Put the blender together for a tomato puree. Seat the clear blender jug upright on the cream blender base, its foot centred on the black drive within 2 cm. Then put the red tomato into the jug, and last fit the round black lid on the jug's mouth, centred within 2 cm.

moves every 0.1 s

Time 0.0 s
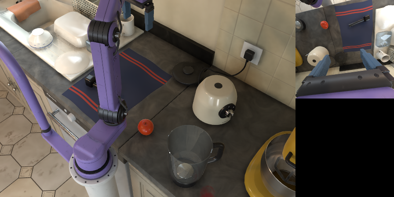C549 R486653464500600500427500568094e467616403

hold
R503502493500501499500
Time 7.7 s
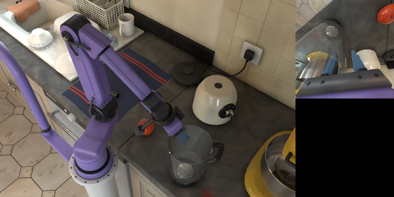C549 R521704382541590512453510588042e449617406

hold
R500500500500500500470
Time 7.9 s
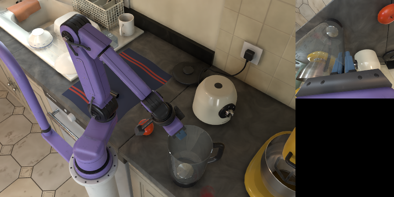C549 R521704382542590512453510588010e449617406

hold
hold
R499500500
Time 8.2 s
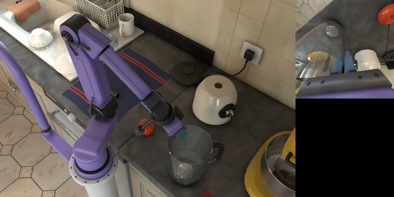C549 R521704382542590512453511588010e449617406

hold
hold
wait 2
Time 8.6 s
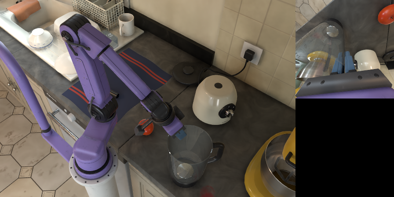C549 R521704382542590512453511588010e449617406

R500489501
R501477503
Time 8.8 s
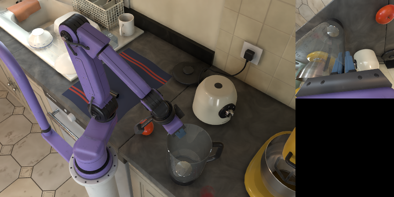C549 R520701383540591513453508588010e448617407

R504464504
R506456507
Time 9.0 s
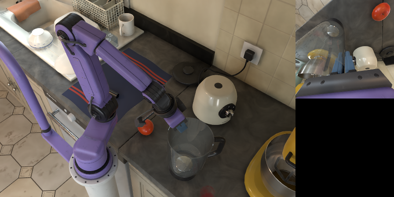C549 R521693384539591513454507588010e445617408

R508450513
R511450520
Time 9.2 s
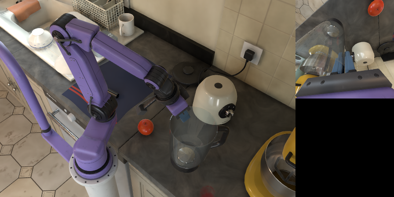C549 R523682387539591513454508588010e441618409

R514455527
R516461532
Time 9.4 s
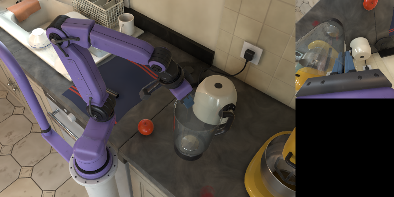C549 R526673393540591512454508588010e439618407

R518465535
R519468536
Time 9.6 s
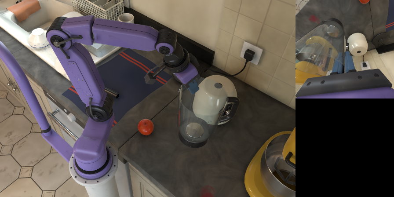C549 R530666401540591512454508588010e440617405

R520473539
R520479540
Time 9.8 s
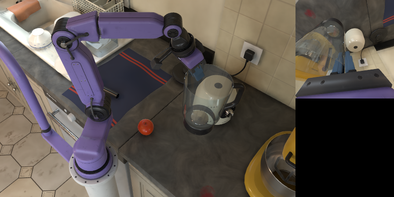C549 R534661410540591512454508588010e443617402

R520486541499498498500
R521491542
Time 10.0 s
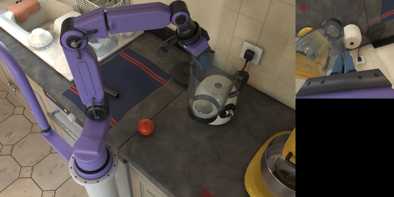C549 R539659419540591512452509588010e448616402

R521496542499498498500
R520499541
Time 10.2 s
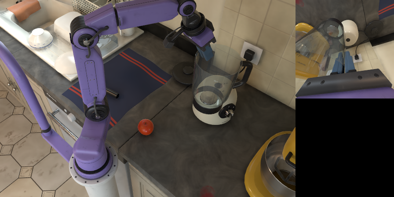C549 R543659429540591513451509587010e454616403

R520500540499498498500
R520500540499498498500
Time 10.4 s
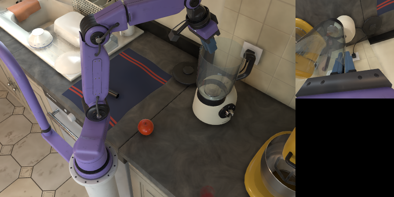C549 R548660438540591513450510586010e461617406

R519500539499498498500
R517500535
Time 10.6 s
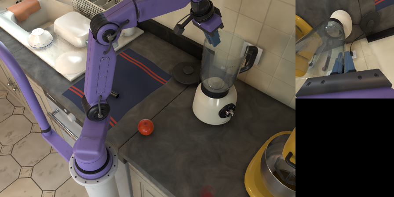C549 R552660446541590513449510586010e467618410

R514500526499499498500e518509517
R510499518
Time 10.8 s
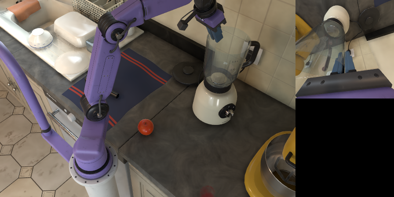C549 R555661452541590514449510585010e471620413

R504498509
hold
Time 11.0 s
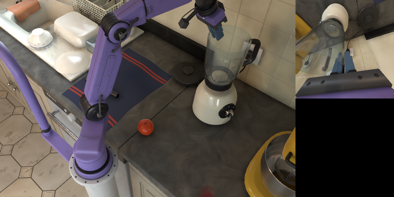C549 R556661453541590514449510585010e473621415

hold
R501503499497500498500
R502508499496499498500
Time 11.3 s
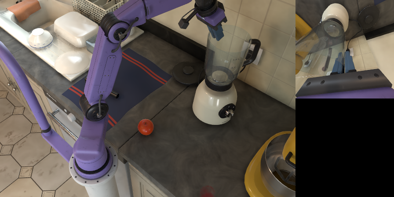C549 R556661453542590513449511585010e473621415

R501509499496499498500
R501507498
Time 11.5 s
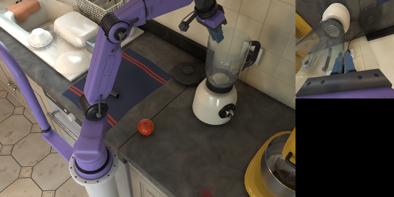C549 R556664453542590512448513585010e473622415

R500505499
R500504499498501499500
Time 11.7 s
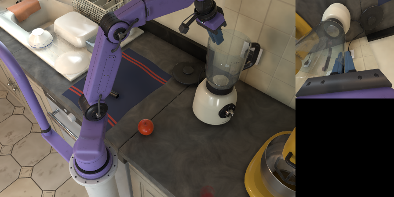C549 R556666453542590511448514585010e473622415

hold
hold
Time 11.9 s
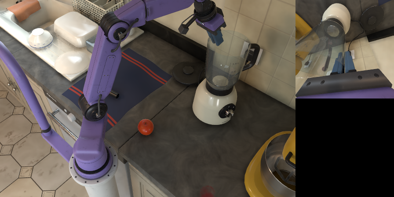C549 R556666453542590511449514585010e473622416

R500501499500500500528
hold
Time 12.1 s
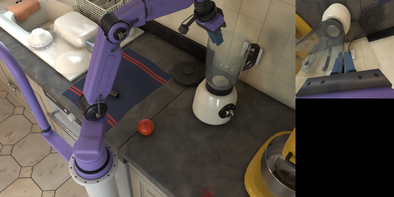C549 R556666453542590511449513585010e473622415

R500501500
R500501500499500499500
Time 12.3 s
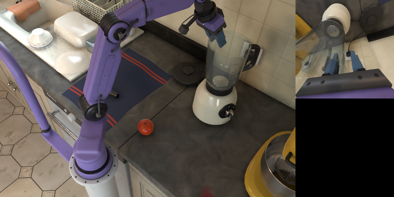C549 R556666453542590511449513585038e473622415

hold
hold
